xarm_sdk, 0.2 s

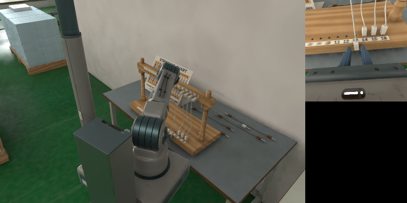R 442 154 72, 83 -22 -50, -26 -97 0, 24. Base. Camera -426 -365 977, 68 49 -55, 58 -81 0
arm.set_servo_cartesian([442.3, 154.3, 71.8, 179.9, -59.7, -14.9])
arm.set_gripper_position(185)
base.move(0.0, 0.0, 0.0)

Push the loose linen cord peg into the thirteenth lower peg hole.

arm.set_servo_cartesian([452.1, 153.0, 66.6, 179.9, -60.4, -14.4])
base.move(-0.1, 0.0, 0.0)
